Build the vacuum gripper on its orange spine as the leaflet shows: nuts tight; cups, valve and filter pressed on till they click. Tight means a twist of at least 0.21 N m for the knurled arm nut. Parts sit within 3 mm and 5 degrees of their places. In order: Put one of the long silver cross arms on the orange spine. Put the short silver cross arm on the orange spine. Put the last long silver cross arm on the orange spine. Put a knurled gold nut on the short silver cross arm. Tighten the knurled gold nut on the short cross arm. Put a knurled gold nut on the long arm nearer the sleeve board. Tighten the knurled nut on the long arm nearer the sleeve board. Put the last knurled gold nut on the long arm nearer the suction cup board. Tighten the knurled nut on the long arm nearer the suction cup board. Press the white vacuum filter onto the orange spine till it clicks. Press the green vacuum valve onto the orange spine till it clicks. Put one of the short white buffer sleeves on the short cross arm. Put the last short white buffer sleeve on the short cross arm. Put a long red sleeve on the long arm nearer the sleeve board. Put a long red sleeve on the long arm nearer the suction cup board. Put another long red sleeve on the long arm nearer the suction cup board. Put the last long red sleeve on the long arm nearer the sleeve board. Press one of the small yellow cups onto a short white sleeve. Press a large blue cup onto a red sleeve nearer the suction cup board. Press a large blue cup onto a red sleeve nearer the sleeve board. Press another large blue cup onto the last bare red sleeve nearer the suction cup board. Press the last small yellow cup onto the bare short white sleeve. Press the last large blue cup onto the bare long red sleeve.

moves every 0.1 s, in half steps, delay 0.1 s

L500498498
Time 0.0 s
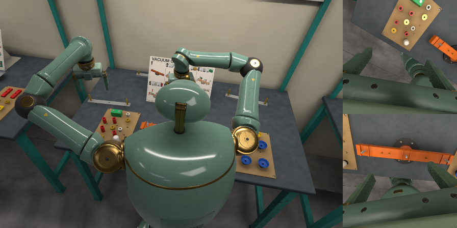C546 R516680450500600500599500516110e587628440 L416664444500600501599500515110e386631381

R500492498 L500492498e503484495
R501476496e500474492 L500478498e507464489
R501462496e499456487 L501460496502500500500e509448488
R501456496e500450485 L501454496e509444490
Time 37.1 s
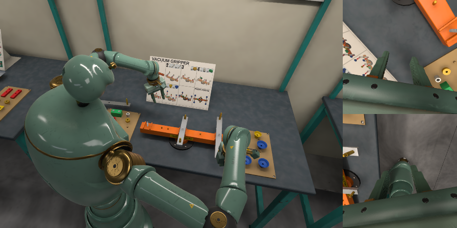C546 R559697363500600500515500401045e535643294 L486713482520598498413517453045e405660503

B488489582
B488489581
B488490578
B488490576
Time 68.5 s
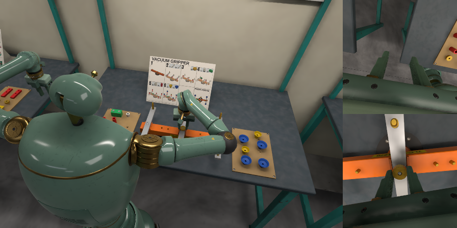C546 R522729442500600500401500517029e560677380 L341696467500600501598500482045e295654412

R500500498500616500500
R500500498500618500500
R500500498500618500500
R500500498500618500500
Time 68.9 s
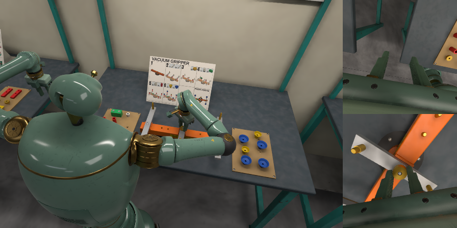C546 R522729442500600500450500587029e559679379 L341696467500600501598500482045e295654412

R500500498500618500500
R500500498500618500500
R500500498500618500500
R500500498500620500500
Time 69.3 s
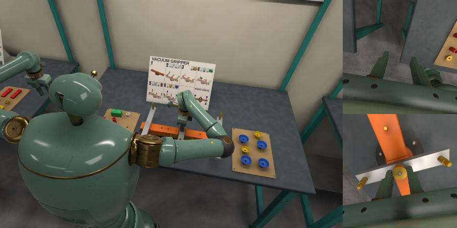C546 R522730442500600500536500593029e559683379 L341696467500600501598500482045e295654412

R500500498500618500500
R500500498500602500514
R500500498500520500512
R500500498500432500500
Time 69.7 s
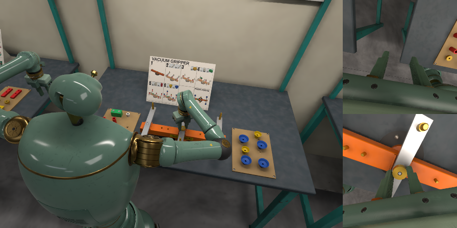C546 R522730442500600500594500535029e557688379 L341696467500600501598500482045e295654412

R500498500500390500500
R500498500500382500500
R500498500500380500500
R500500500500380500500
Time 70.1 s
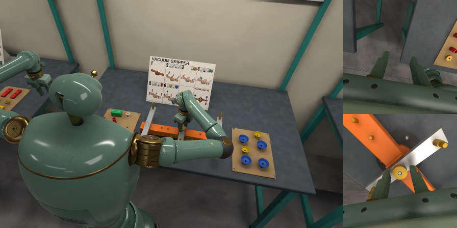C546 R522730442500600500552500585041e558684379 L341696467500600501598500482045e295654412

R500500500500382502500
R500498500500382502500
R500498498500380500500
R500498498500382500500
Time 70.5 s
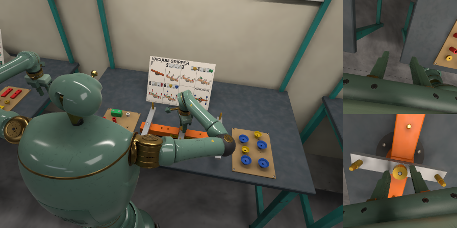C546 R522730442500600499466500594041e559679379 L341696467500600501598500482045e295654412

R500498500500380500500
R500500500500382500500
R498500500500380500500
R498498500500384500500
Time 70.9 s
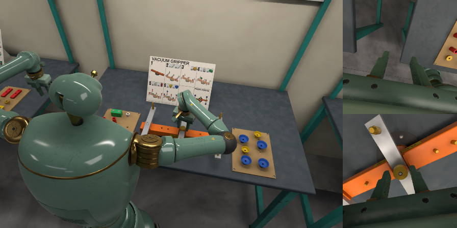C546 R522730442500600499405500532041e560676380 L341696467500600501598500482045e295654412

R500498498500384500500
R500500498500382502500
R500500500500382502500
R500498500500382500500
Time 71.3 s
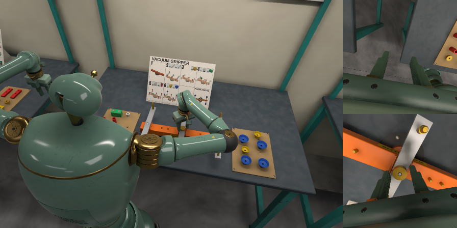C546 R522730441500600499422500437041e560673380 L341696467500600501598500482045e295654412

R500498498500382500500
R500498500500382500500
R500500500500384500500
R498500500500382500500
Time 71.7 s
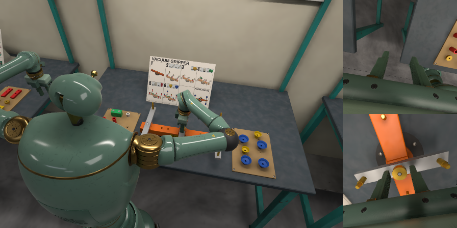C546 R522730442500600500488500401041e561671380 L341696467500600501598500482045e295654412

R500500500500382500500
R500498498500380500500
R500498498498382500500
R500500500498390500500
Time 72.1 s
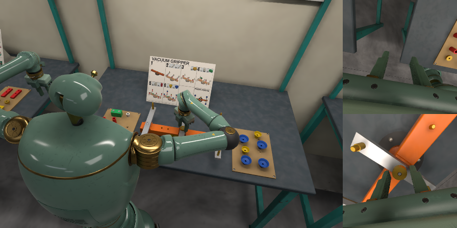C546 R522730441500600500570500429041e561669380 L341696467500600501598500482045e295654412

R500500500500430500500
hold
hold
hold
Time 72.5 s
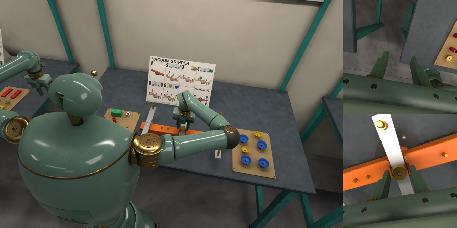C546 R522730442500600500597500474041e561668380 L341696467500600501598500482045e295654412

R498500500500550500481
R498500500500598500500
R500500498500616500500
R500500498500620500500
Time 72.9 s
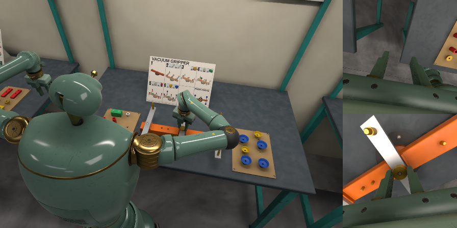C546 R522730442500600500581500442029e561669380 L341696467500600501598500482045e295654412

R500500498500618500500
R500500498500620500500
R502500499500620500490
R502500499500618500500
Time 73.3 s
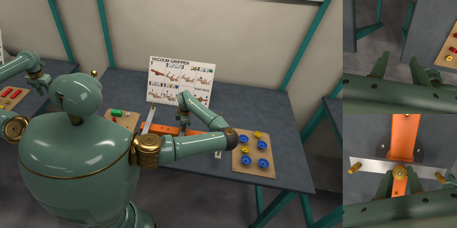C546 R522730442500600499506499400029e560671380 L341696467500600501598500482045e295654412

R502500499500620500500
R500500498500620500500
R500500498500618500500
R501500496500620498500
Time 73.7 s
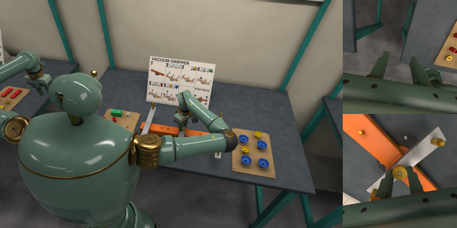C546 R522730442500600499426499433029e560674380 L341696467500600501598500482045e295654412

R501500496500620498500
R501500496500618498500e500506498
R501500496500616500500
R501500496500618500500
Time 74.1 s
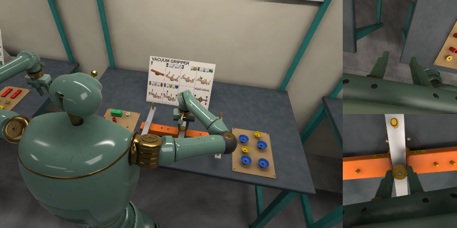C546 R522730442500600500401500516029e560676380 L341696467500600501598500482045e295654412

R501500496500620500500
R500500498500620500500
R500500498500620500500
R500500498500618500500
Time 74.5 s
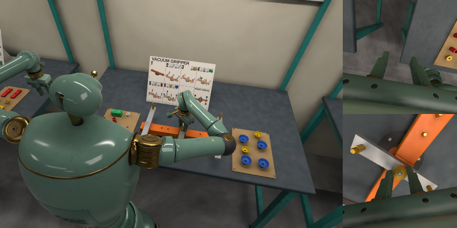C546 R522730442500600500461500592029e559680379 L341696467500600501598500482045e295654412

R500500498500616500500
R500500498500620500500
R500500498500618500500
R500500498500618500500
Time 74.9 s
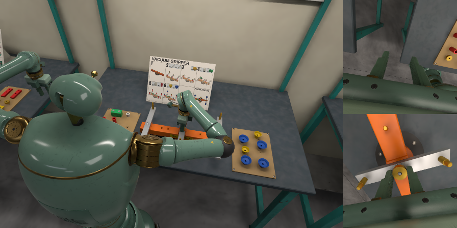C546 R522730442500600500537500593029e559683379 L341696467500600501598500482045e295654412

R500500498500618500500
R500500498500602500514
R500500498500524500511
R500498498500438500500
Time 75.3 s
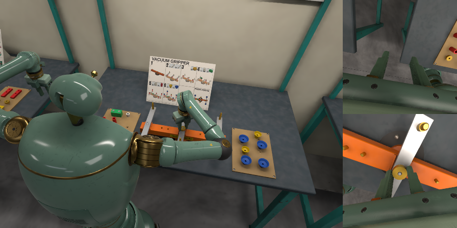C546 R522730442500600499594500534041e557687379 L341696467500600501598500482045e295654412

R500498500500396500500
R500498500500390500500
R500500500500388500500
R500500500500388500500
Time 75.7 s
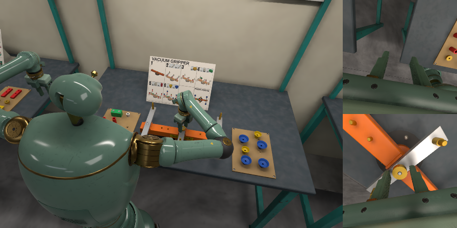C546 R522730441500600499557500582040e558684379 L341696467500600501598500482045e295654412

R500498500500388500500
R500498500500390500500
R498498500500392500500
R500498498500392502500
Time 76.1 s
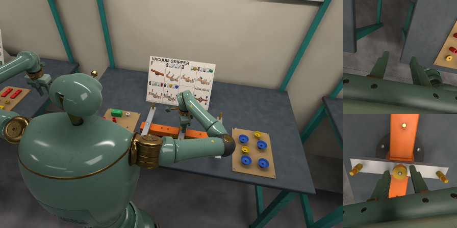C546 R522730442500600500476501597040e559680380 L341696467500600501598500482045e295654412

R500500498500390500500
R500500500500390500500
R500498500500390500500
R500498500500390500500
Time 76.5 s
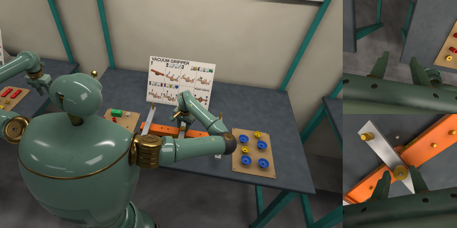C546 R522730441500600499413501549040e560677380 L341696467500600501598500482045e295654412

R498498500500390500500
R500500500500390502500
R500500498500390502500
R500498498500390500500
